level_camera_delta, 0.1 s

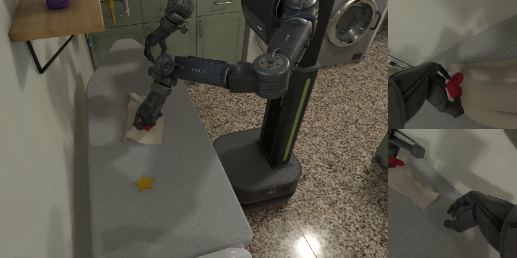R -135 564 965, 0 100 0, -96 0 -27, 14, tips 12 26 105, 18 52 105, 4 53 105, -11 53 102, -23 54 92. L -146 654 714, 1 100 1, 67 -1 75, 30, tips 13 -11 92, 13 -69 92, 5 -38 53, -8 -36 48, -19 -35 43. Camera 1563, 0 69 73, 100 1 0

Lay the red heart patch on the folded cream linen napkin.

R500500500500500500501t500499500i500500500l500500500 L500502500500500500485t500491498i501509497m500500500r500500500l500500500
